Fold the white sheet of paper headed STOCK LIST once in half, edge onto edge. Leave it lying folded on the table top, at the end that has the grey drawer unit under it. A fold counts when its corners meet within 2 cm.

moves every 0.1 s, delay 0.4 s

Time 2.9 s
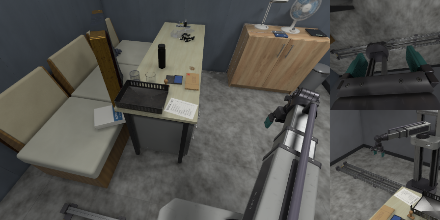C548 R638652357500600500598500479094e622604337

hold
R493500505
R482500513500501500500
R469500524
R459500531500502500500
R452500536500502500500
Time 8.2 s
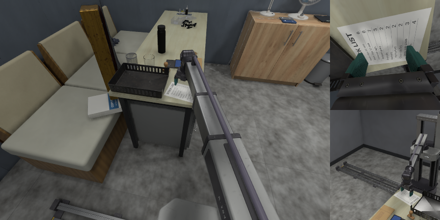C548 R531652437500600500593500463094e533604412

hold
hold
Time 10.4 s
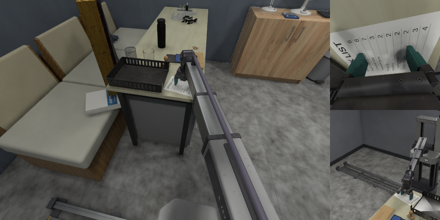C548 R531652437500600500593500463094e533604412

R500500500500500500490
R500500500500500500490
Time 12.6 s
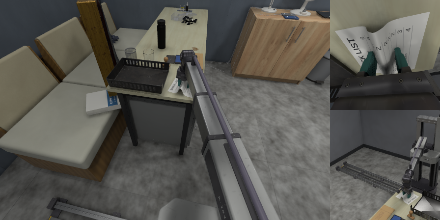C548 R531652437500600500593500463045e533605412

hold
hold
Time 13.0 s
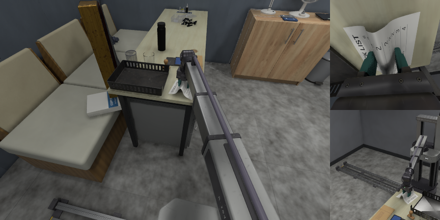C548 R531652437500600500593500463045e533604412

R500500500500500500490
hold
R500500500500500500490
R500500500500500500490
R500500500500500500490
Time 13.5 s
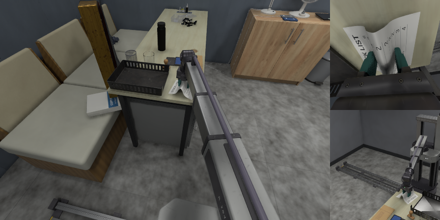C548 R531652437500600500593500463045e533604412

R500500500500500500490
R500500500500500500490
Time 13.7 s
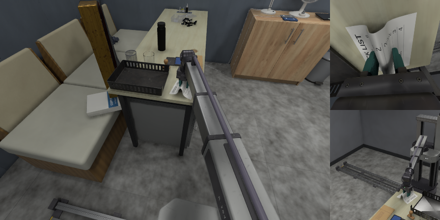C548 R531652437500600500593500463033e533604412

R500500500500500500493
R500500500500500500494
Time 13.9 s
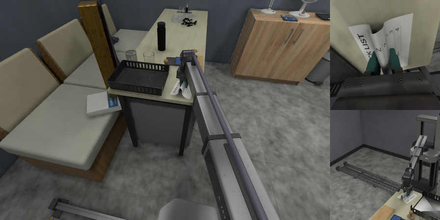C548 R531652437500600500593500463023e533604412

hold
R500500500500500500495
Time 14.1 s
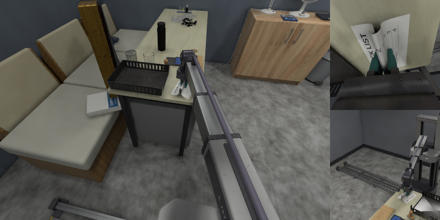C548 R531652437500600500593500463013e533604412

hold
hold
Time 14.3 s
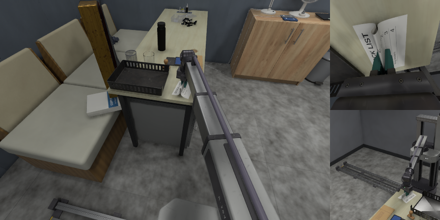C548 R531652437500600500593500463004e533604412

hold
R499500501501501503500
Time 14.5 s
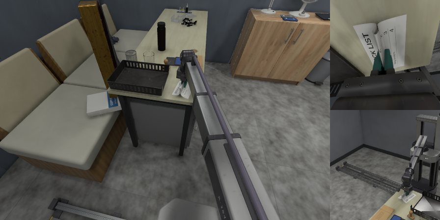C548 R531652437500600500593500463002e533604412

R497499501503501508500
R495498502506500514500
R493495503507500518500
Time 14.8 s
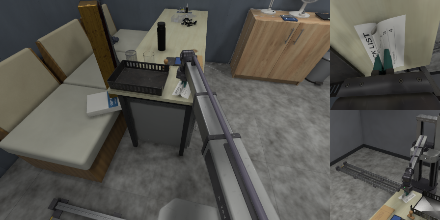C548 R531652437500600500593500463002e533604412

R490493504508500520500
R489490505508500520500
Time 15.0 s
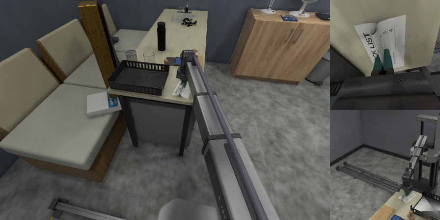C548 R531652437498600501593503462002e534604412

R488488505509500521500
R488485505509500520500
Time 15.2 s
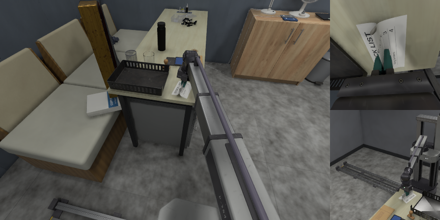C548 R530652437488599505592513463002e536604410

R488483504508500520500
R489481504508500520500
